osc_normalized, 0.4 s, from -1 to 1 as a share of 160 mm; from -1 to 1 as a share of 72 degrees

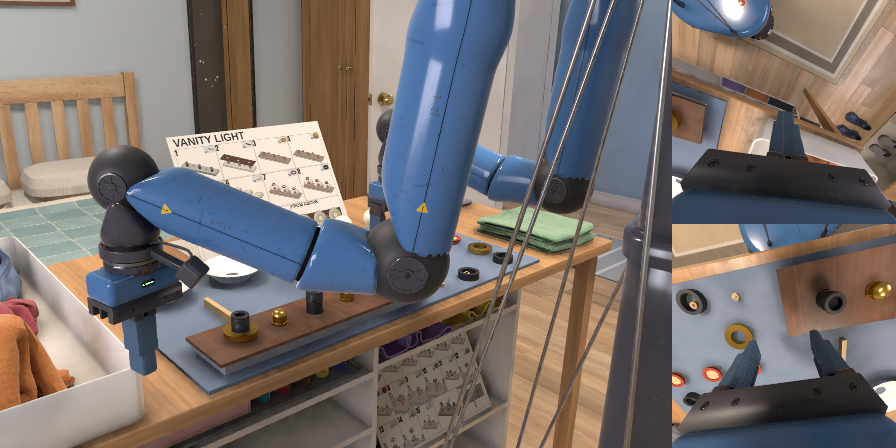R 414 -195 903, 0 1 -100, 21 98 1, 70. L 370 420 930, 0 0 -100, 0 100 0, 0. Base. Camera -226 811 1319, 58 -75 -31, -79 -61 0

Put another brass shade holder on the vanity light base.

[-0.058, -0.488, -0.130, 0.000, 0.000, 0.000, -0.49, 0.000, 0.000, 0.000, 0.000, 0.000, 0.000, 1.00, 0.000, 0.000, 0.000]
